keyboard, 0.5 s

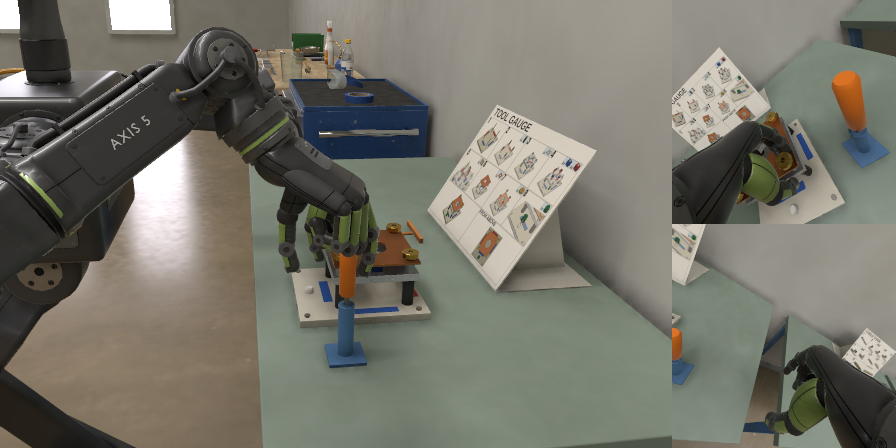R -3 269 558, 1 100 0, 99 -1 -11, 41, tips 15 9 124, 15 85 126, 7 44 74, -10 40 66, -22 39 60. L 5 400 865, 0 100 0, -99 0 -16, 38, tips 15 -22 125, 24 -75 126, 6 -76 126, -10 -40 65, -22 -39 59. Base. Camera 517, 1 37 93, 100 -2 0

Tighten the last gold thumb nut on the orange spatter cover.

R> s1 x1 L> d10 f1 w37 x5 index 0 1 0 B 0 0 -0.1
